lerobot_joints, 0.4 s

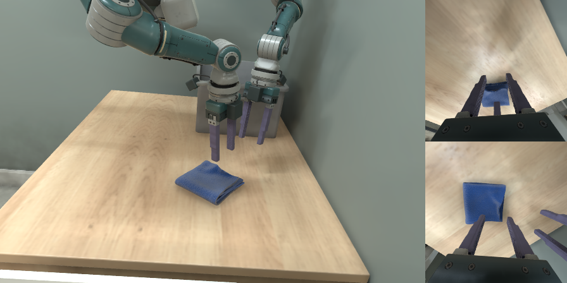R joints 58 10 -91 77 -116 69 -117, 311 15 97, -1 16 -99, -11 98 16, 50. L joints 78 38 -120 100 73 -48 -14, 302 135 101, 2 -14 -99, 99 12 0, 45. Torso joints 511. Camera 776 -546 447, -61 68 -41, 71 69 9
{"right_j1.pos": 58.2, "right_j2.pos": 9.9, "right_j3.pos": -91.4, "right_j4.pos": 77.3, "right_j5.pos": -115.7, "right_j6.pos": 68.9, "right_j7.pos": -116.5, "right_grip.pos": 63, "left_j1.pos": 77.9, "left_j2.pos": 37.8, "left_j3.pos": -119.7, "left_j4.pos": 100.3, "left_j5.pos": 73.4, "left_j6.pos": -48.2, "left_j7.pos": -13.6, "left_grip.pos": 56, "t1.pos": 511.4}

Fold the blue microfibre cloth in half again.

{"right_j1.pos": 62.7, "right_j2.pos": 11.4, "right_j3.pos": -89.1, "right_j4.pos": 82.9, "right_j5.pos": -112.4, "right_j6.pos": 74.2, "right_j7.pos": -114.4, "right_grip.pos": 100, "left_j1.pos": 77.9, "left_j2.pos": 37.8, "left_j3.pos": -119.7, "left_j4.pos": 100.3, "left_j5.pos": 73.4, "left_j6.pos": -48.3, "left_j7.pos": -13.5, "left_grip.pos": 56, "t1.pos": 511.3}
